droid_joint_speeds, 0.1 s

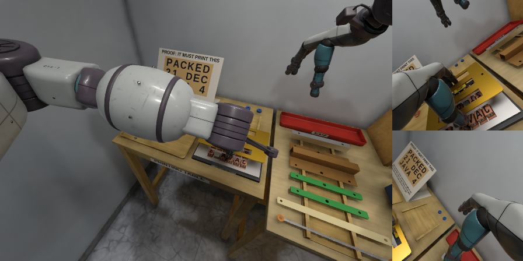R joints 87 64 -27 119 -115 95 -142, 686 -369 254, 0 0 -100, 100 0 0, 119, tips 21 -14 152, 30 130 154, 6 130 154. L joints 125 21 -101 127 38 -79 88, 588 -157 76, 17 -3 -99, -88 44 -16, 91, tips 22 -3 154, 29 -114 155, 5 -115 155. Torso joints 341. Base. Head -3 46. Camera 244 -4 491, 70 -3 -72, -5 -100 0

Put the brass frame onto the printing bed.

[0.01, 0.00, 0.00, 0.00, 0.00, 0.00, 0.00, 0.00, 0.000, 0.000, 0.000, 0.000, 0.000, 0.000, 0.000, 0.000, 0.000, -0.08, 0.06, 0.00, 0.17, -0.12, -0.08, 0.10, 0.36, -0.015, -0.006, -0.009, 0.000, 0.000, 0.000, 0.000, 0.000, 0.000, -0.003, 0.000, 0.000, 0.00, 0.00, 0.00]
